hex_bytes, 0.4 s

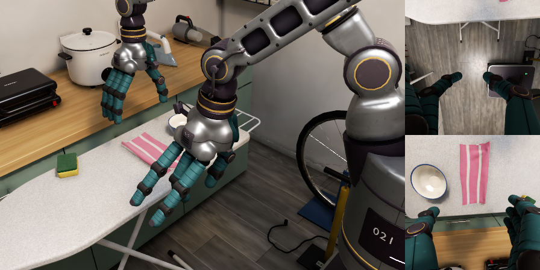R -245 672 1197, -3 99 -10, -72 -9 -69, 196, tips 0 -112 233, 37 112 235, 0 112 235, -37 111 235. L -24 644 721, -18 98 4, 72 10 69, 59, tips 0 45 232, 37 -164 206, 0 -42 235, -37 -165 206. Camera 1709, -1 56 83, 100 2 0

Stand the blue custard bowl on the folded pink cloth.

A173F68208DA77D7F92C38008587FD8007467FA8007417FD8007477FC7EF8087F98008007FEB4F800800800800800800800800800800800800
